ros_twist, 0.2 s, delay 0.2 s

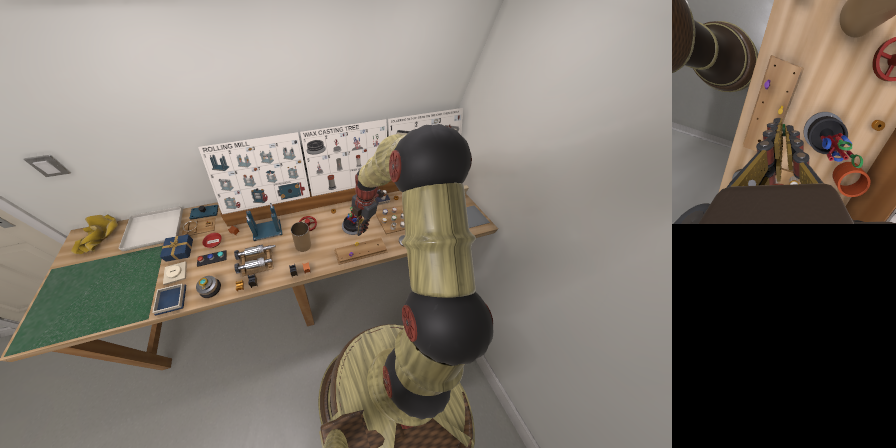R 567 -108 121, -1 0 -100, 93 36 -1, 4. Camera 49 167 890, 59 -19 -79, -30 -95 0

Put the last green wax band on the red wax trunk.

twist: {linear: {x: 0.160, y: -0.046, z: 0.063}, angular: {x: 0.00, y: 0.01, z: 1.08}}
gripper: {position: 0.000}
